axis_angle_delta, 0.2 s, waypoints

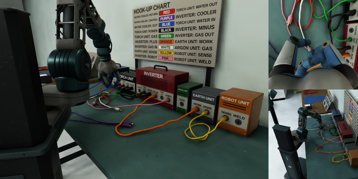R 357 -286 135, 26 -11 -96, -36 -93 1, 26, tips 0 -22 157, -13 0 129, 0 22 157, 23 0 97. Base. Camera -619 -305 391, 95 -11 -28, -13 -99 -2

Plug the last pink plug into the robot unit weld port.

position: 2.8 8.3 -2.5; rotation: 0.15 0.33 0.93 10.9; gripper: 2.6; thumb: 0.0 0.0 0.0; index: 0.0 0.0 0.0; middle: 0.0 0.0 -0.1; ring: 0.1 0.0 0.2
base: 0.0 0.0 0.1
